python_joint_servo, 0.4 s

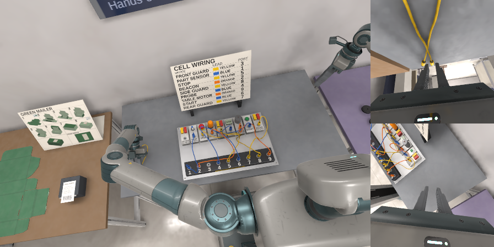R joints 82 59 -70 97 -79 93 -6, 601 -340 275, 0 30 -95, 71 -67 -21, 26. L joints 83 61 -127 68 -78 99 -3, 362 646 38, -76 9 -64, -12 -99 0, 21. Torso joints 775. Base. Camera 29 250 1163, 47 7 -88, -13 -98 -15
right.servo_j([1.426, 1.028, -1.214, 1.700, -1.378, 1.622, -0.100])
right.gripper.move(0.026)
left.servo_j([1.446, 1.070, -2.216, 1.195, -1.364, 1.720, -0.056])
left.gripper.move(0.021)
torso.move(0.775)
base.move(0.000, 0.000, 0.000)

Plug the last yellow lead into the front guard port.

right.servo_j([1.427, 1.026, -1.214, 1.698, -1.378, 1.622, -0.100])
left.servo_j([1.397, 1.105, -2.209, 1.238, -1.384, 1.665, -0.035])
